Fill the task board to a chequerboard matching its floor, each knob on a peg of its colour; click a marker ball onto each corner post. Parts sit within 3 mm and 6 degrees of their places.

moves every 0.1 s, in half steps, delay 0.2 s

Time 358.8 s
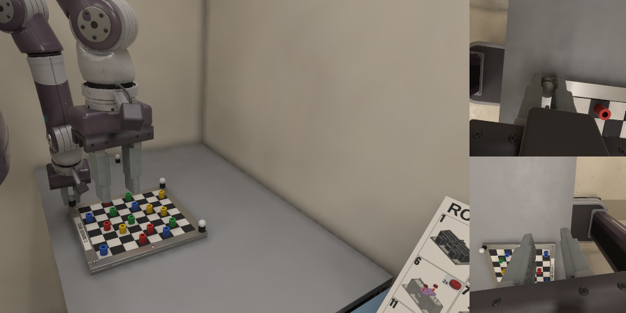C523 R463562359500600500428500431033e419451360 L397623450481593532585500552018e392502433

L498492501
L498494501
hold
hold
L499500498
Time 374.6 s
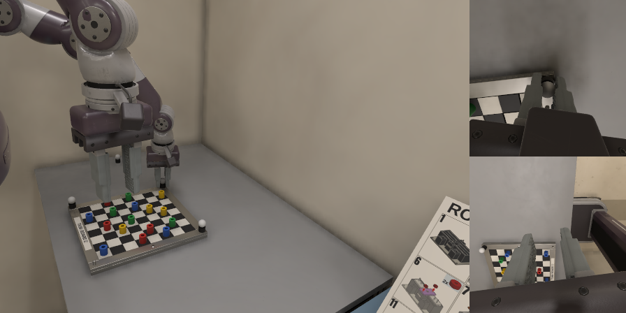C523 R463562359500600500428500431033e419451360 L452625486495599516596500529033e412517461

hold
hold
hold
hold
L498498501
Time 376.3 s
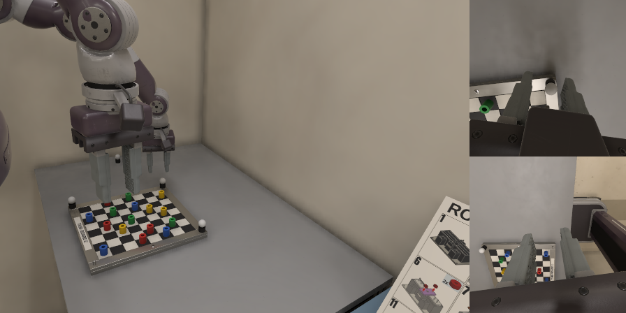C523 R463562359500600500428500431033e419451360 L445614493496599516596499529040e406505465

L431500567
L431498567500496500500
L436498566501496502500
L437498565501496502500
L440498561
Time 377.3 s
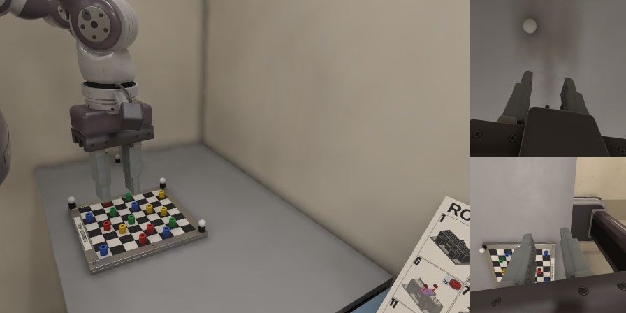C523 R463562359500600500428500431033e419451360 L411614527494599516594500535040e387502487

L462506532
L464508529
L470512524501498502500
L478518517
L487518509
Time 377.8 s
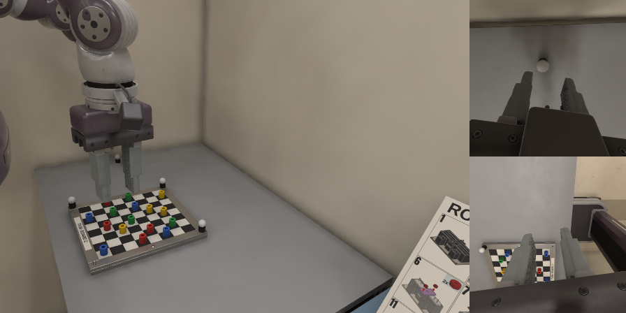C523 R463562359500600500428500431033e419451360 L401617536494599516593500537040e382504493

L494516499
L499512498
L499506498
L499502498
hold
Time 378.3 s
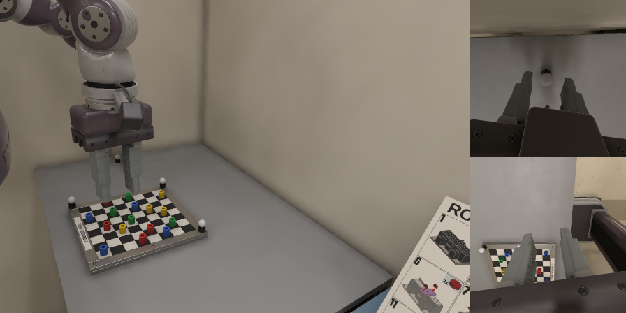C523 R463562359500600500428500431033e419451360 L400621537494598516593500537040e381508494

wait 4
L501498497
hold
hold
hold
L499500498
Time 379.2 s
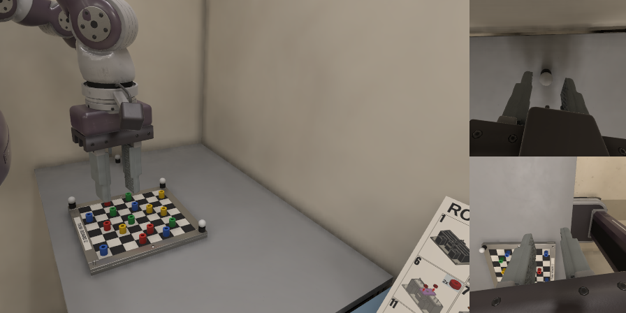C523 R463562359500600500428500431033e419451360 L400621537494598516593500537040e382508494

L499502498
L497506499
L497510499
L496514498
L496516498
L499518498
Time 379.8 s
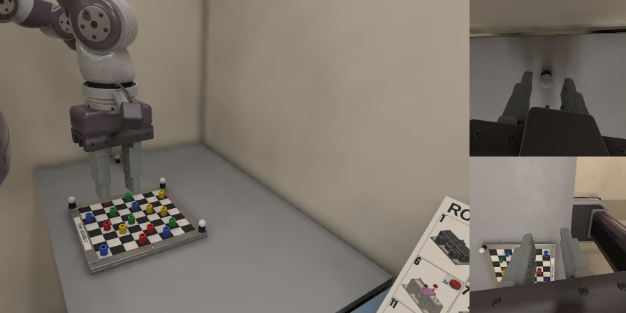C523 R463562359500600500428500431033e419451360 L400624537494598516593500537040e382510495

L503518501
L502516499
L499512498
L499508498
L499504498
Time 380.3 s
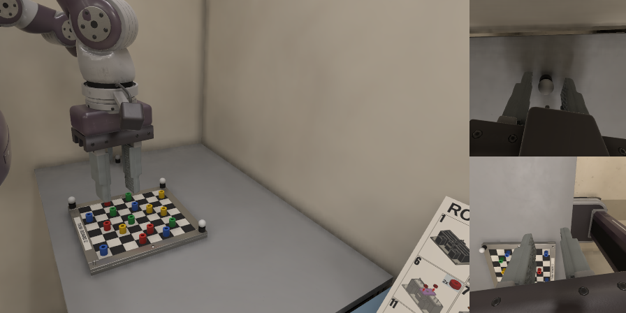C523 R463562359500600500428500431033e419451360 L400629537494598516593500537040e382514496

hold
hold
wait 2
L497498499500500500460
hold
hold
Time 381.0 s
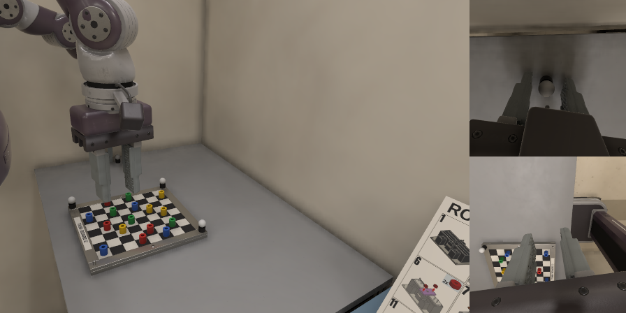C523 R463562359500600500428500431033e419451360 L400629537494598516593500537040e383515496

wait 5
L497494499
L497490499
L499482498
L502476499
L503470493
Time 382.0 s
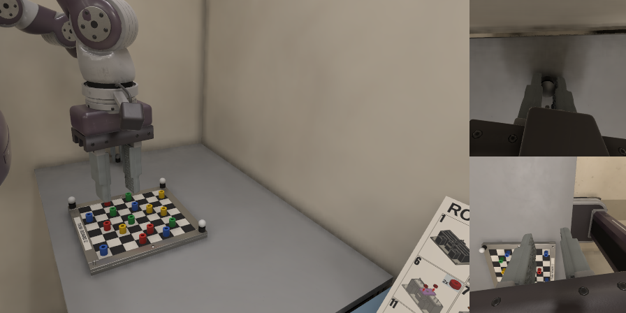C523 R463562359500600500428500431033e419451360 L399629537494598516593500537018e382514496

L503464486
L504460473
L505460461
L508466450
L511474440
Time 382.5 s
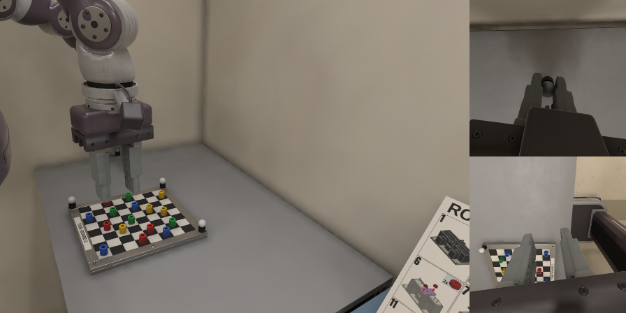C523 R463562359500600500428500431033e419451360 L401619533494598517593500537018e382504491

L515486435500502500500
L517498431
L514502431
L512500430
L512498427
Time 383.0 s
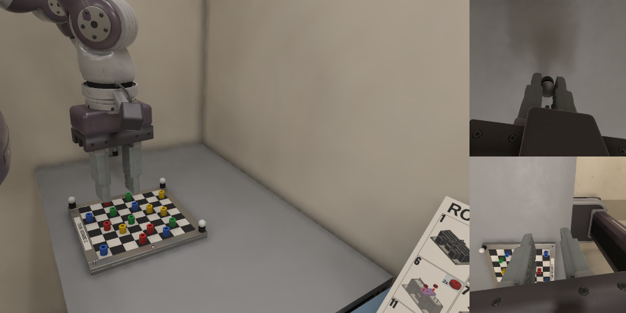C523 R463562359500600500428500431033e419451360 L405615516494598517593500536018e385498480

L513498429497502499500
L514500431
L514500431
L515498428
L515498428
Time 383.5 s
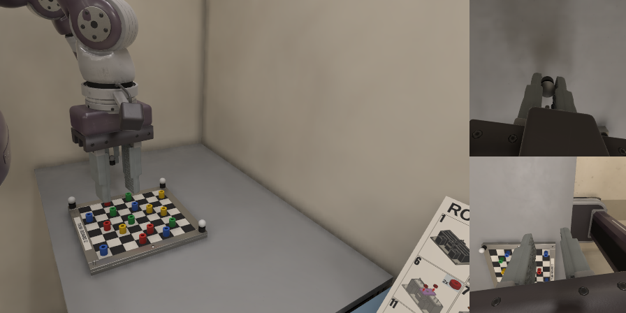C523 R463562359500600500428500431033e419451360 L409615497494598517594500535018e388496468

L516502430
L516504430
L516502430
L517500431497502499500
L517498431
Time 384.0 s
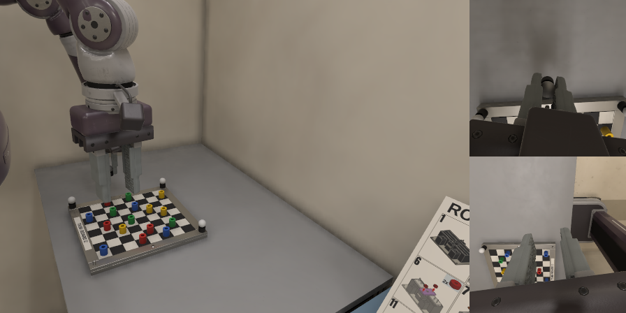C523 R463562359500600500428500431033e419451360 L413615480494598517594500535018e390495458

L519498430
L516498430
L512500430
L513500432499502498500
L514500434
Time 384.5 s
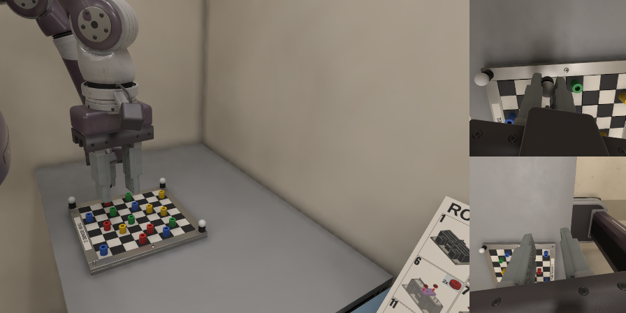C523 R463562359500600500428500431033e419451360 L419615459494598517594500534018e393495444

L513500432
L513500429
L513500429
L514500434
L515498432498502501500
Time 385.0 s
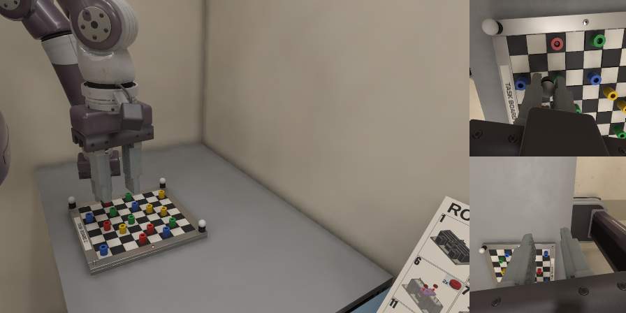C523 R463562359500600500428500431033e419451360 L423615439495598517594499534018e395497432

L517496431
L517498431
L519502430
L517502431
L515500432
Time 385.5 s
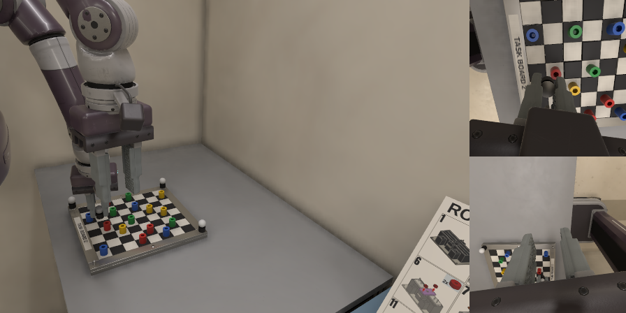C523 R463562359500600500428500431033e419451360 L428615421494598517594500533018e397500420

L514500438
L514504441499502498500
L509506448
L506508455
L506510462497500499500
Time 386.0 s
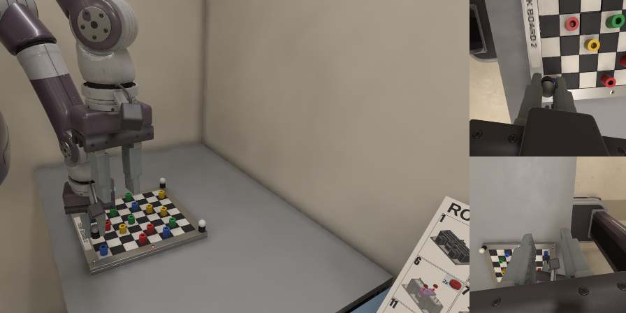C523 R463562359500600500428500431033e419451360 L432615404494598518595500532018e398503412

L505512471
L504514481
L500516493
L499512498
L497508499
